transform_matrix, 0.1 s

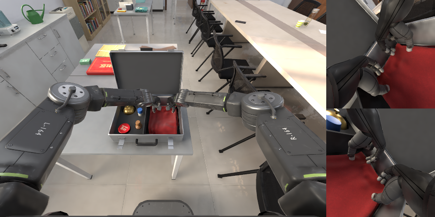R 633 -50 823, 0 0 -100, 93 37 0, 34, tips 13 16 104, 20 63 106, 6 63 105, -8 34 55, -18 33 50. L 634 42 822, 0 0 -100, -92 38 0, 34, tips 12 -16 104, 20 -63 105, 6 -63 105, -8 -34 55, -18 -33 50. Base. Head 0 50. Camera 132 0 1423, 64 0 -77, 0 -100 0
right matrix: -0.365 0.931 0.001 0.633 0.931 0.365 -0.001 -0.050 -0.001 0.001 -1.000 0.823; gripper: 0.034; thumb: 0.013 0.016 0.104; index: 0.020 0.063 0.106; middle: 0.006 0.063 0.105; ring: -0.008 0.034 0.055; little: -0.018 0.033 0.050
left matrix: -0.384 -0.923 0.001 0.634 -0.923 0.384 0.003 0.042 -0.003 0.000 -1.000 0.822; gripper: 0.034; thumb: 0.012 -0.016 0.104; index: 0.020 -0.063 0.105; middle: 0.006 -0.063 0.105; ring: -0.008 -0.034 0.055; little: -0.018 -0.033 0.050
base: 0.000 0.000 0.000
head: 0.000 0.871

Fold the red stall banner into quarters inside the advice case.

right matrix: -0.365 0.931 0.001 0.632 0.931 0.365 -0.001 -0.050 -0.001 0.001 -1.000 0.814; middle: 0.005 0.063 0.105; ring: -0.008 0.034 0.054; little: -0.017 0.033 0.050
left matrix: -0.383 -0.924 0.001 0.634 -0.924 0.383 0.003 0.043 -0.003 0.000 -1.000 0.814; gripper: 0.035; index: 0.019 -0.063 0.105
base: 0.000 0.000 -0.001
